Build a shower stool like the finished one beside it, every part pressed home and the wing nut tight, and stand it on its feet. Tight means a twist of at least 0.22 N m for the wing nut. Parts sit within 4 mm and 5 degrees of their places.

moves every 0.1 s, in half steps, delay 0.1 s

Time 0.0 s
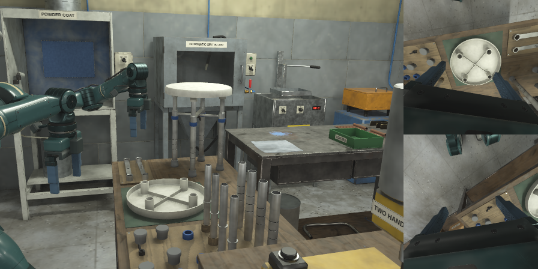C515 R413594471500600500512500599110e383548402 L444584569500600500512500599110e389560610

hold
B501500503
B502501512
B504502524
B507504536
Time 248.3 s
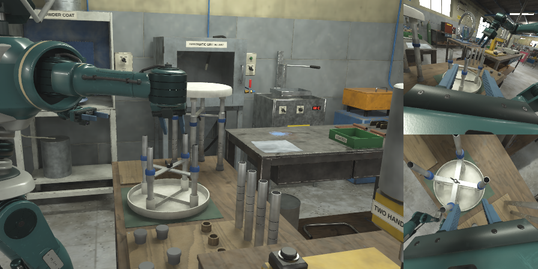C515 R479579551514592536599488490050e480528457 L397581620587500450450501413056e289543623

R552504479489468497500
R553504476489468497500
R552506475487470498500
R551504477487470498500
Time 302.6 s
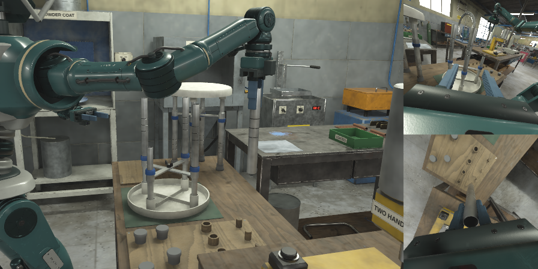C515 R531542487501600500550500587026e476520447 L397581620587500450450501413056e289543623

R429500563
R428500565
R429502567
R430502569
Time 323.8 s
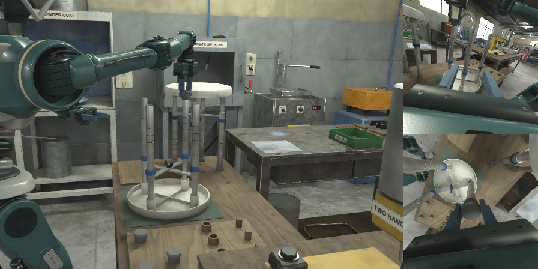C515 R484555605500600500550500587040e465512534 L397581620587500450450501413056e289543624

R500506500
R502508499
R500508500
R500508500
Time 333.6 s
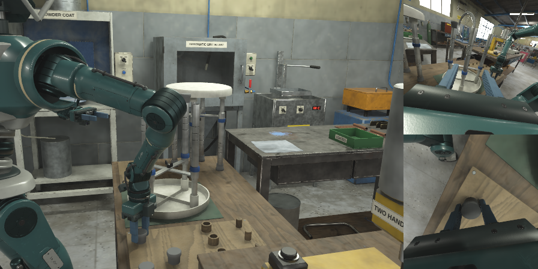C515 R455650502500600500550500587040e478541456 L397581620587500450450501413056e289542624

R502442499
R503424501
R504412503
R507406505
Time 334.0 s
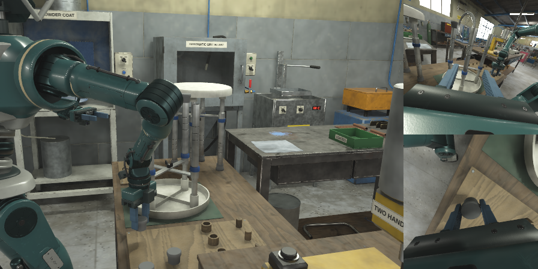C515 R455638502500600500550500587040e476534448 L397581620587500450450501413056e289542624

R514408506
R523410508
R527410513
R531412515
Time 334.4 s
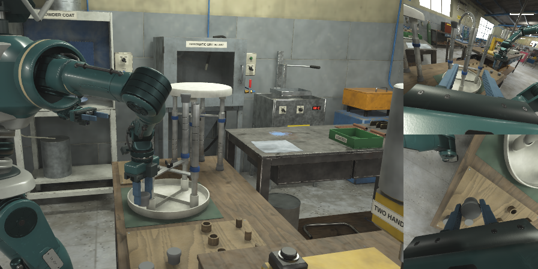C515 R459615504500600500550500587040e469527437 L397581620587500450450501413056e289542624

R531414515
R533414516
R533414516
R535412515e500506500
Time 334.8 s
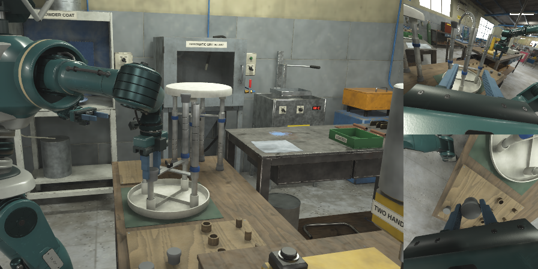C515 R464599507500600500549500587040e467525434 L397581620587500450450501413056e289542624

R533410516
R533410514
R531412515
R527416517
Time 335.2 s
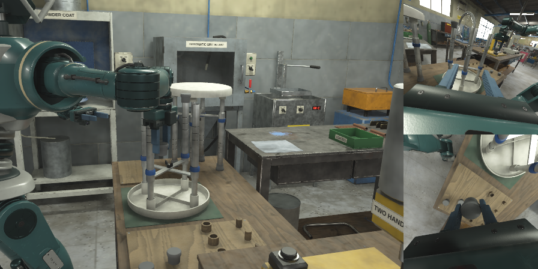C515 R471580510500600500549500587040e467526435 L397581620587500450450501413056e289543624

R526418523
R521426527
R516432530
R510438536e527482547
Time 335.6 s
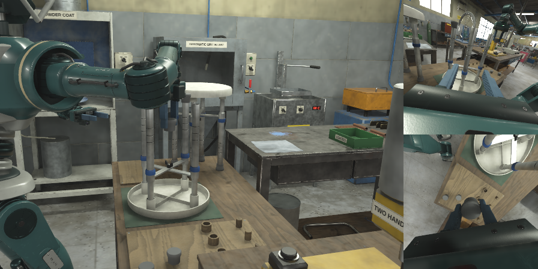C515 R477562515500600500549500587040e472525441 L397581620587500450450501413056e289543624

R505446543
R498454548
R492460554e525480559
R485466562
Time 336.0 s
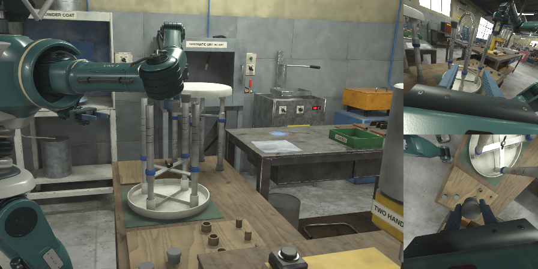C515 R478550523500600500550500587040e478521453 L397581620587500450450501413056e289542624

R482474568
R474484575
R467490579
R460496582e509478581
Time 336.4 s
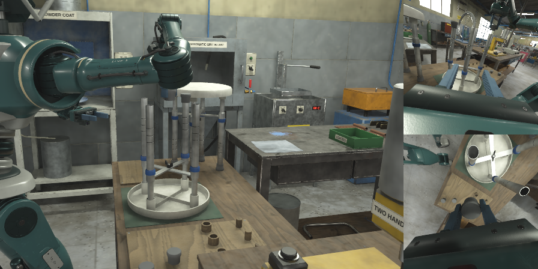C515 R473545538500600500550500587040e483517468 L397581620587500450450501413056e289542624

R456500584e501466579
R455500585
R457498586
R458498588
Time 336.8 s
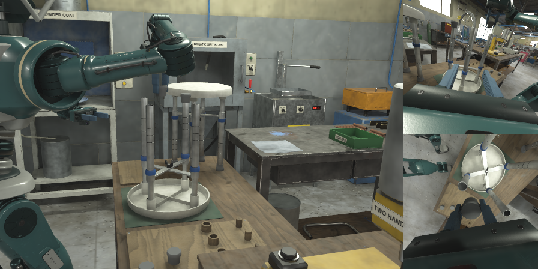C515 R464544556500600499550500587040e483511486 L397581620587500450450501413056e289543624

R460498587e481480587
R459498585
R460496582
R459498585
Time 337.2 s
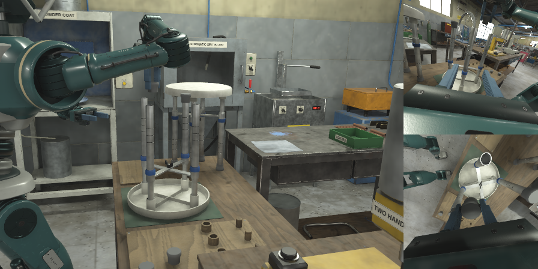C515 R455543574500600499550501587040e479507506 L397581620587500450450501413056e289543624

R462502581
R468508567
R476516549
R487522527
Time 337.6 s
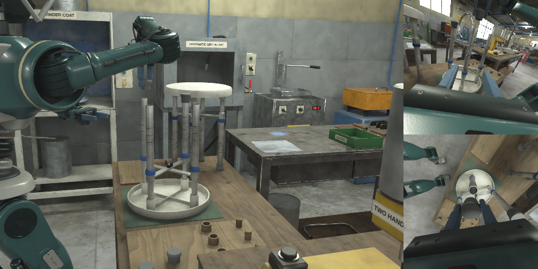C515 R447544591500600499550501587040e472506522 L397581620587500450450501413056e289543624

R496524509
hold
R502504499
hold
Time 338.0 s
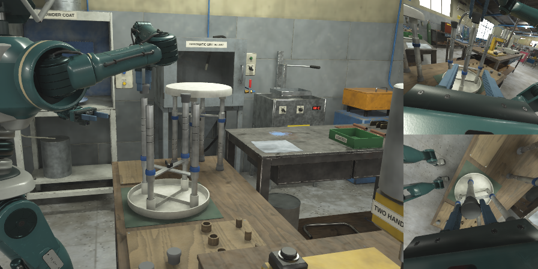C515 R445548594500600500550500587040e470508525 L397581620587500450450501413056e289543624

R500500500
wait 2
R499506498
R496512497
R496516497
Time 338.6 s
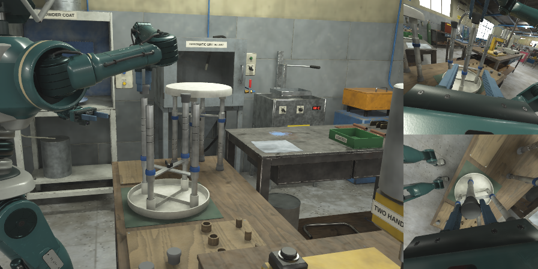C515 R445549594500600500550500587040e471508525 L397581620587500450450501413056e289543624

R497516499
R498514501
R501512502
R500510500
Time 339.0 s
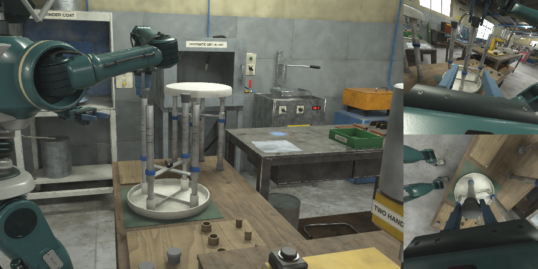C515 R445552594500600500550500587040e471510525 L397581620587500450450501413056e289543624

R500508500
R498506501
R500506500
R500504500
